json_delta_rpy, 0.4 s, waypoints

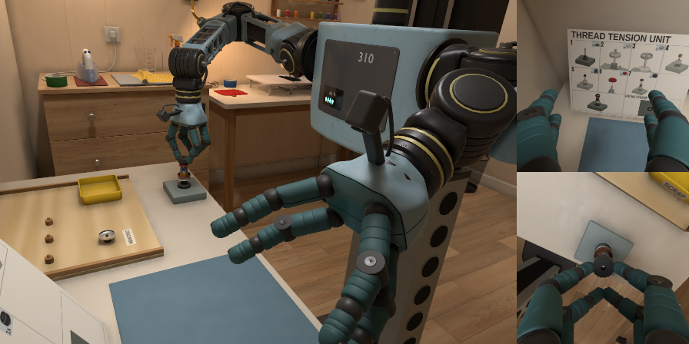R 340 -301 104, 0 0 -100, 47 -88 0, 22, tips 19 -18 131, 19 20 131, -19 6 127, -19 -5 127. L 480 360 250, 88 9 -47, 11 -99 0, 112, tips 19 66 131, 19 -66 131, -19 -66 131, -19 66 131. Base. Camera 603 543 428, -44 -81 -38, -89 46 6

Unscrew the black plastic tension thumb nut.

{"right": {"position": {"x": 10.6, "y": -10.0, "z": 2.0}, "rotation": {"roll": 0.1, "pitch": 0.0, "yaw": 44.3}, "grip": 0.06, "thumb": {"thumb_x": -0.2, "thumb_y": 14.4, "thumb_z": -5.9}, "index": {"index_x": 0.0, "index_y": -23.5, "index_z": -9.9}, "middle": {"middle_x": 0.0, "middle_y": -9.3, "middle_z": -5.1}, "ring": {"ring_x": 0.0, "ring_y": 9.9, "ring_z": -4.9}}, "left": {"position": {"x": -0.9, "y": -0.3, "z": 0.5}, "rotation": {"roll": -0.1, "pitch": 0.7, "yaw": -0.2}}, "base": {"forward": -0.1, "left": 0.1, "turn_left": 0.0}}
